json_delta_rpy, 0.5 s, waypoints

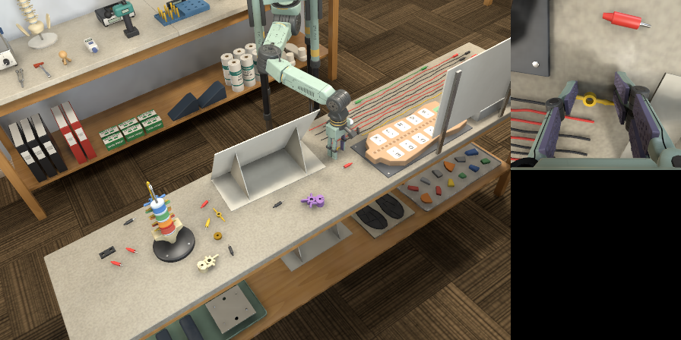R 840 144 779, 0 1 -100, 64 -77 -1, 49. Base. Camera 2150 -85 2039, -70 -6 -71, 3 99 -11

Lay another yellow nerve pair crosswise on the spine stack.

{"arm": {"position": {"x": -7.5, "y": -3.6, "z": 18.1}, "rotation": {"roll": 0.0, "pitch": -0.3, "yaw": -3.1}, "grip": 0.75}, "base": {"forward": 0.1, "left": -0.2, "turn_left": 0.0}}
